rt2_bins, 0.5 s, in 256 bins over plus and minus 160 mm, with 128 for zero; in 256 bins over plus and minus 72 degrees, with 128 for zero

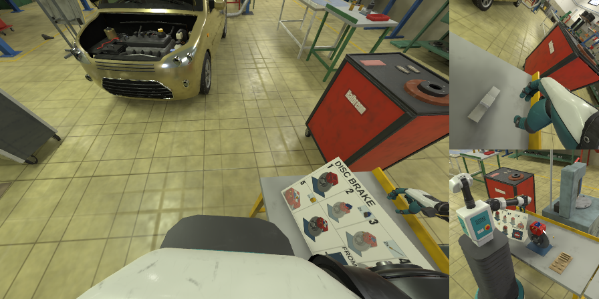R 289 -717 821, 0 0 -100, 99 -12 0, 41, tips 15 18 124, 24 74 126, 6 75 125, -10 40 66, -22 39 60. Base. Camera 71 -3 1478, 58 4 -81, 5 -100 -1

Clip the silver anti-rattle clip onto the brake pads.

0 128 167 123 142 127 125 146 128 128 128 128 128 128 128 128 128 128 128 128 128 128 128 128 128 128
